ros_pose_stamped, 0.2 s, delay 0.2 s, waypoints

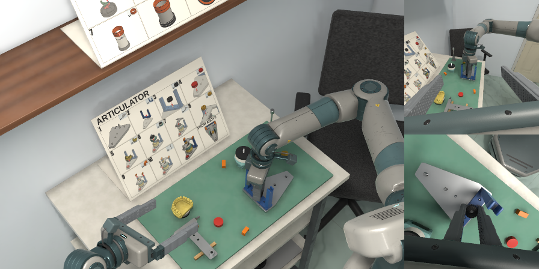R 498 -290 50, 0 0 -100, -25 97 0, 25. L 537 65 348, -13 -94 -33, -97 5 23, 128. Camera 38 586 1522, 39 -51 -77, -81 -59 -2
right_pose: {position: {x: 0.4975, y: -0.2900, z: 0.0503}, orientation: {x: 0.128, y: -0.992, z: 0.000, w: 0.001}}
right_gripper: {position: 0.0252}
left_pose: {position: {x: 0.5371, y: 0.0648, z: 0.3481}, orientation: {x: 0.607, y: -0.544, z: 0.325, w: 0.479}}
left_gripper: {position: 0.1280}

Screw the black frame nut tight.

right_pose: {position: {x: 0.4976, y: -0.2901, z: 0.0511}, orientation: {x: -0.349, y: -0.937, z: 0.003, w: 0.000}}
right_gripper: {position: 0.0123}
left_pose: {position: {x: 0.5367, y: 0.0647, z: 0.3485}, orientation: {x: 0.607, y: -0.545, z: 0.326, w: 0.479}}
